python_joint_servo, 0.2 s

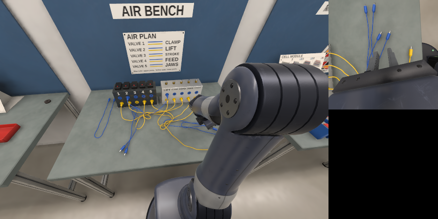R joints 8 16 114 -41 46 99, 393 -155 112, 11 -49 -86, -98 -19 -1, 26. Torso joints 480. Base. Camera 20 144 657, 69 -8 -72, -11 -99 0
arm.servo_j([0.146, 0.283, 1.985, -0.713, 0.806, 1.724])
arm.gripper.move(0.026)
torso.move(0.480)
base.move(0.000, 0.000, 0.000)

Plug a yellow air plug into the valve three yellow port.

arm.servo_j([0.137, 0.297, 2.077, -0.724, 0.861, 2.006])
